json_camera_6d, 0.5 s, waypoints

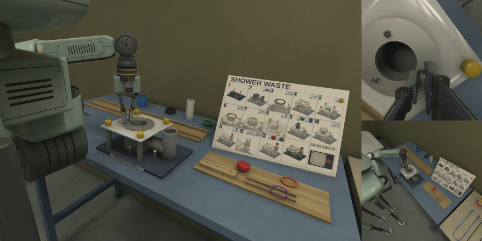R -189 -13 754, -7 92 37, -95 5 -30, 8. Base. Camera 1252, 7 -93 -37
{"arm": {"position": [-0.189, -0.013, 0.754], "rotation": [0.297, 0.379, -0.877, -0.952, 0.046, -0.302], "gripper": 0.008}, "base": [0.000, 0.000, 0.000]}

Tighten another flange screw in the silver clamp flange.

{"arm": {"position": [-0.181, -0.009, 0.754], "rotation": [-0.763, 0.188, -0.618, -0.642, -0.326, 0.694], "gripper": 0.000}, "base": [0.000, 0.000, 0.000]}
